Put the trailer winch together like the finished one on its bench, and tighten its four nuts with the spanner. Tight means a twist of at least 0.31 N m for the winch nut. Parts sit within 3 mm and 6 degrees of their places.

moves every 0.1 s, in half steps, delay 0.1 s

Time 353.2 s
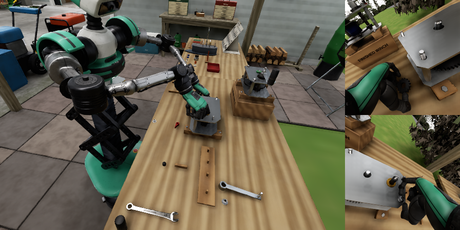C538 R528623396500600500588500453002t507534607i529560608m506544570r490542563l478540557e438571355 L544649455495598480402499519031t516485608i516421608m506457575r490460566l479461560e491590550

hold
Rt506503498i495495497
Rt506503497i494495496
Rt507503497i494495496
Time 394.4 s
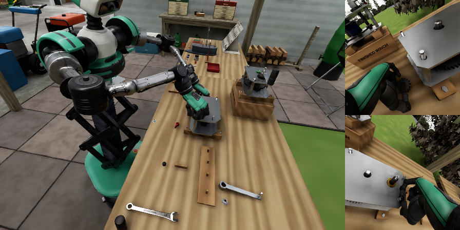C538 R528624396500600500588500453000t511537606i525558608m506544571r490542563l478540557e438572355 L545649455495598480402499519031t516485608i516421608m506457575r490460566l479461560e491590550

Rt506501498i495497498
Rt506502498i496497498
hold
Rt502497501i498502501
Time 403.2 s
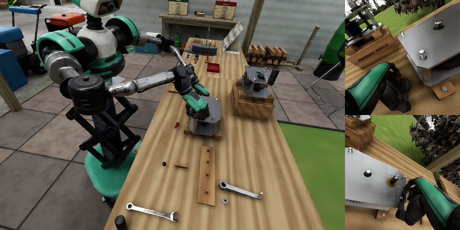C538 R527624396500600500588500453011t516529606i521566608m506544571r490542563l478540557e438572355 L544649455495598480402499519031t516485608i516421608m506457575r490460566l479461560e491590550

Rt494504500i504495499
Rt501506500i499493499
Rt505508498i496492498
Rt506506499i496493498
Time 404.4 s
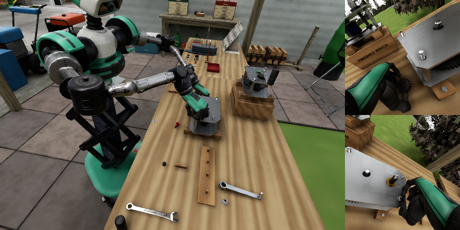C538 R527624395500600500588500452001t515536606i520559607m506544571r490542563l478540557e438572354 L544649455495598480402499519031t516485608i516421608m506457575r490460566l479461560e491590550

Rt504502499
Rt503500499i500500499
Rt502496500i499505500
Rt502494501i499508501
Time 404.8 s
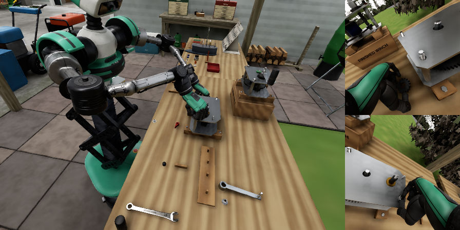C538 R527624396500600500588500452002t518534606i519559607m506544571r490542563l478540557e438572354 L544649455495598480402499519031t516485608i516421608m506457575r490460566l479461560e491590550

Ri499506501
Rt500498500
Rt499499500
Ri501500500
Rt500499500i500500499
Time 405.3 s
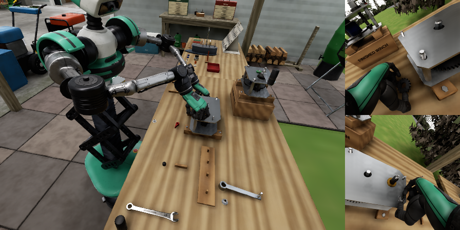C538 R528624396500600500588500453011t519529606i517566608m506544571r490542563l478540557e438572355 L544649455495598480402499519031t516485608i516421608m506457575r490460566l479461560e491590550

Rt499499500m500499502r500499502l500500501
Ri499501500m500499504r500498503l501499503
Rt499500500i500499500
Rt499505500i500495500
Ri501495500
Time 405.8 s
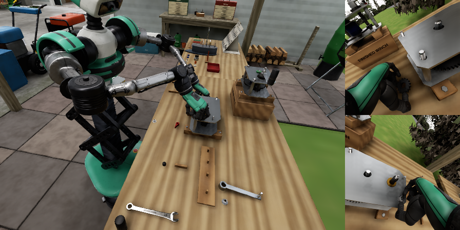C538 R528624396500600500588500453010t518529607i517565608m506543574r490540566l479539559e438572355 L544649455495598480402499519031t516485608i516421608m506457575r490460566l479461560e491590550

Rt500504500i501495500
Ri500495500
Rt500501500i499500500
Rt500498499i500499499
Rt501500498i501497498m500500499r500500499l500500499
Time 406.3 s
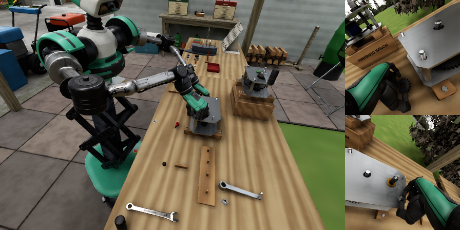C538 R528624396500600500588500452004t517533607i518561608m506543574r490540566l479539559e438572355 L545649455495598480402499519031t516485608i516421608m506457575r490460566l479461560e491590550

Rt501501498i501495498m500500497r500500497l500500497
Rt500503499i501495498m500500497
Rt500503499m500500497r500500497l501500497
Rt500501500i500497499m500500497r500500497
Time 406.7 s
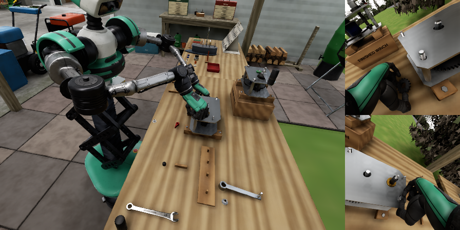C538 R528624396500600500588500452002t518533605i519559607m506543571r490540563l479539556e438572355 L545649455495598480402499519031t516485608i516421608m506457575r490460566l479461560e491590550

Ri500498500m500500497l500501498
Rm500500497r499501498
Rm500501499
hold
hold
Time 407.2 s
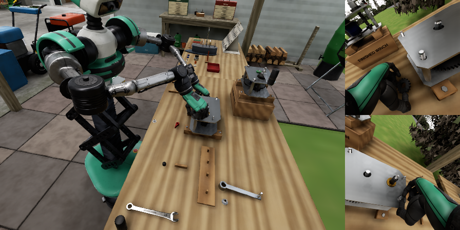C538 R528624396500600500588500453003t518534605i518559608m507544568r490541560l479540554e438572355 L545649455495598480402499519031t516485608i516421608m506457575r490460566l479461560e491590550

hold
hold
Rr500501500
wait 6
Rt501504498i501496498m500500501r500500501l500500501
Rt500500499i500503499m500500502r500500502
Rt500497500i500505500m500500503r500500503l500500502
Rt497497500i502504500m500500503l501500502
Rt493499501i506501501m500500503r500500502l501500502
Rt490501500i509497500r500500502
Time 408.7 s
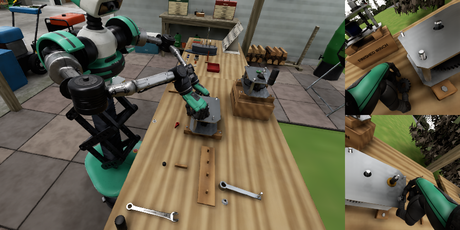C538 R527624396500600500588500453007t517532605i519563608m507544571r490541563l479540556e438572355 L544649455495598480402499519031t516485608i516421608m506457575r490460566l479461560e491590550

Rt491502500i508496500l500500502
Rt496503500i503495500m500501501
Rt502506500i499494499r500500501
Rt505508499i496492498m500500501
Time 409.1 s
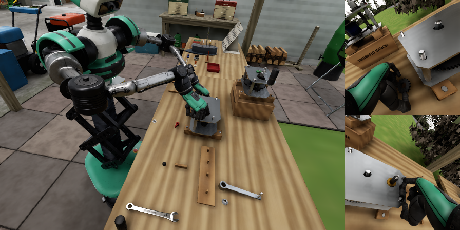C538 R528624396500600500588500453003t507534605i528560608m507544573r490541565l479540559e438572355 L544649455495598480402499519031t516485608i516421608m506457575r490460566l479461560e491590550

Rt506506498i496493497m500500501r500500501
Rt504503499i496495498
Rt504503498m500500501l500499501
Rt505503498i496496497r500500501
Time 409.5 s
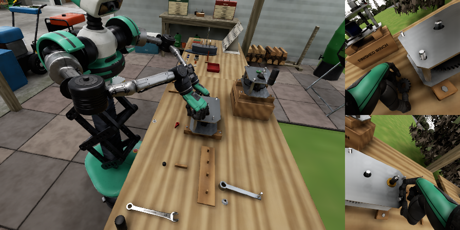C538 R528624396500600500588500453000t510538605i526557608m507545574r490541566l479540559e438572355 L545649455495598480402499519031t516485608i516421608m506457575r490460566l479461560e491590550

Rt506503498i496496497
Rt506503498i496496497
Rt506503498i496495497
Rt506504497
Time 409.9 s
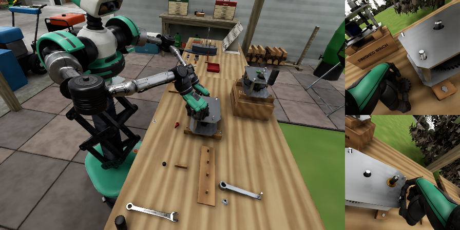C538 R528624396500600500588500453000t514536605i522559608m507544575r490541567l478539560e438572355 L545649455495598480402499519031t516485608i516421608m506457575r490460566l479461560e491590550

hold
Rt503498500i499501500
Rt502497500i499503500
Rt502496500i499505500
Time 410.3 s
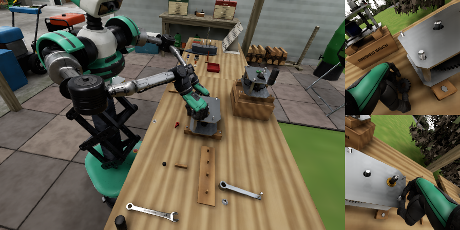C538 R527624396500600500588500453002t518535605i519559608m507544575r490541567l478539560e438572355 L544649455495598480402499519031t516485608i516421608m506457575r490460566l479461560e491590550

Rt499498500i500504500m500500501
Rt495499500i505502500
Rt490501500i509499500
Rt489502500i510496500
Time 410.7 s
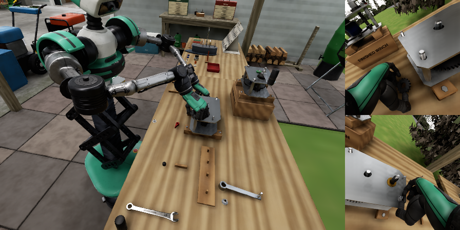C538 R527624396500600500588500453007t517532605i519564608m507544575r490541567l478539560e438572355 L544649455495598480402499519031t516485608i516421608m506457575r490460566l479461560e491590550

Rt493503500i506495500
Rt499505500i500494499
Rt504507499i496493498
Rt505507498i494492497
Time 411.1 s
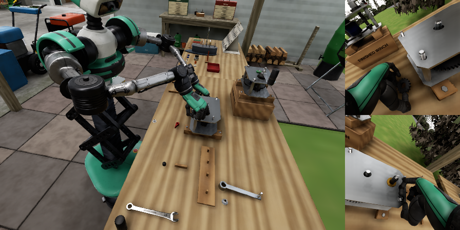C538 R528624396500600500588500453001t508536605i529559608m507544576r490541567l478539560e438572355 L545649455495598480402499519031t516485608i516421608m506457575r490460566l479461560e491590550

Rt505504499
Ri496493496
Rt505503498i496493496
Rt506503498i495493496
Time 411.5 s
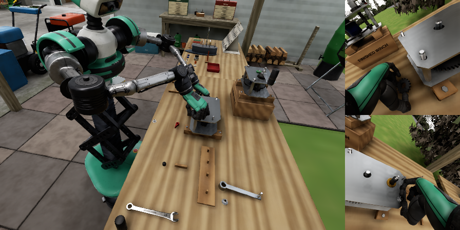C538 R528624396500600500588500453000t510538605i526559610m507544576r490541567l478539560e438572355 L545649455495598480402499519031t516485608i516421608m506457575r490460566l479461560e491590550

Rt507503498
Rt507503498i495493496
Rt507504497
Rt507504497
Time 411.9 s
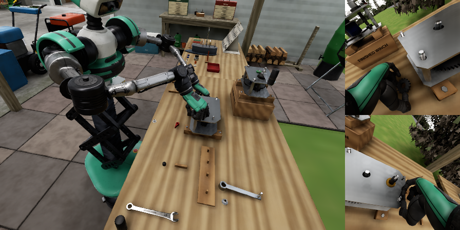C538 R528624395500600500588500452002t513536605i521561610m507544576r490541567l478539560e438572355 L545649455495598480402499519031t516485608i516421608m506457575r490460566l479461560e491590550

hold
Rt504498500i499500499
Rt504497500i499504499
Rt503497500
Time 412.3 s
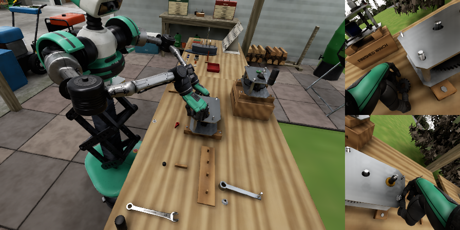C538 R527624395500600500588500452004t517534605i518561609m507544576r490541567l478539560e438572354 L544649455495598480402499519031t516485608i516421608m506457575r490460566l479461560e491590550

Rt497498500i503502499
Rt492500500i507499499
Rt489502500i510497500
Ri508496500
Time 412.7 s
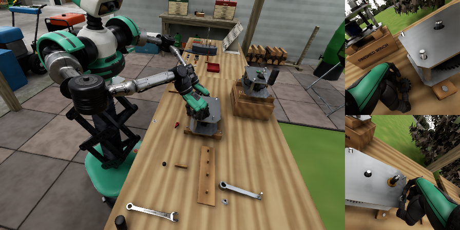C538 R528624396500600500588500453007t513532605i523563608m507544576r490541567l478539560e438572355 L545649456495598480402499519031t516485608i516421608m506457575r490460566l479461560e491590550

Rt497503500i503495500
Rt502506499i498493498
Rt504508498i495492497
Rt505505499
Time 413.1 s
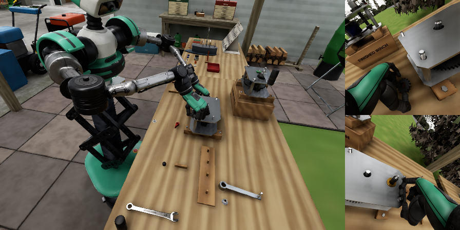C538 R528624396500600500588500453001t509536605i529559608m507544576r490541567l478539560e438572355 L545649455495598480402499519031t516485608i516421608m506457575r490460566l479461560e491590550

Ri495493497
Rt505503498
Rt506503498i495493496
Rt506503498i495493496
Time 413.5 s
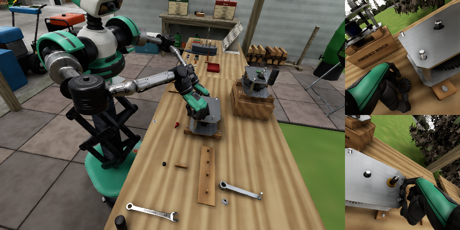C538 R528624396500600500588500453000t510537605i526560610m507544576r490541567l478539560e438572355 L545649455495598480402499519031t516485608i516421608m506457575r490460566l479461560e491590550

Rt507503498i495493496
Rt507504498i496493496
Rt507504498
hold
